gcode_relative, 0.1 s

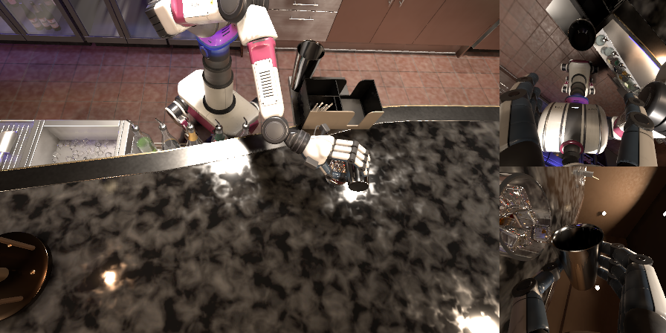R 820 -260 158, 96 28 -9, 2 24 97, 48, tips 0 -37 145, 23 30 146, 0 29 146, -23 29 146. L 389 -21 365, 0 0 -100, 0 -100 0, 126, tips 0 76 145, 23 -74 147, 0 -74 147, -23 -74 147. Camera 760 -663 744, -23 34 -91, 74 67 7

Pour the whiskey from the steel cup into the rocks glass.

T1 G91 G1 X-0.8 Y2.3 Z2.0 A-2.1 B-2.0 C0.5 S33.6
